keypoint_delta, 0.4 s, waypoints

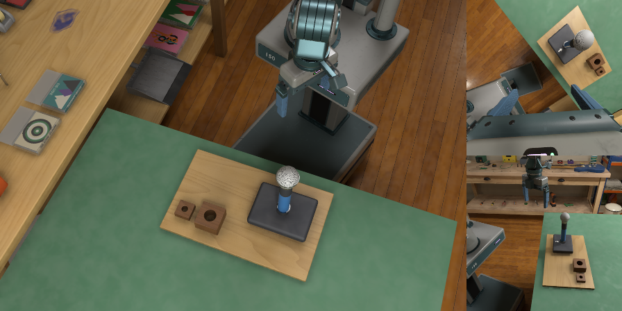R 122 865 627, 0 100 0, -82 0 -58, 108. Camera 1172, -3 87 49, 100 3 0

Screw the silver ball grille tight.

done
